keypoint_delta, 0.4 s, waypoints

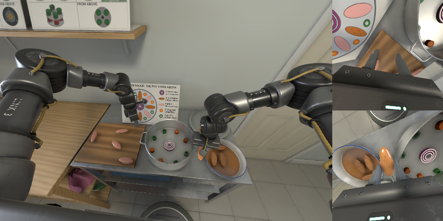R 177 537 264, 1 100 0, -98 0 22, 33. L -188 547 458, 5 100 2, 35 0 -94, 48. Base. Camera 664, 0 70 72, 100 0 0

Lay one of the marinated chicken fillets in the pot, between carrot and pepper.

R400494507492500504505500494 L419535504475501492503500500 B500500500
